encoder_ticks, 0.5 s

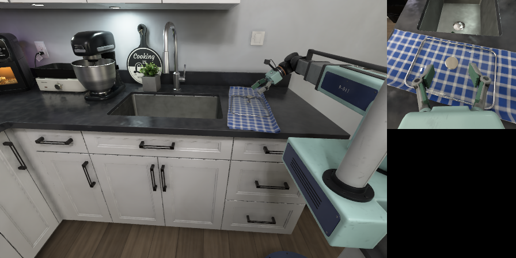R joints -2 91 87 87 50 -96 -93, 657 198 1008, -12 75 -65, 99 15 0, 75. Torso joints 656. Base. Camera -346 486 1314, 87 5 -50, 7 -100 1
2021,3081,87,87,2613,961,985,75,656,0,0,2048

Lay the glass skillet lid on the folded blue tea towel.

2065,3171,95,94,2625,868,1027,75,656,0,0,2048
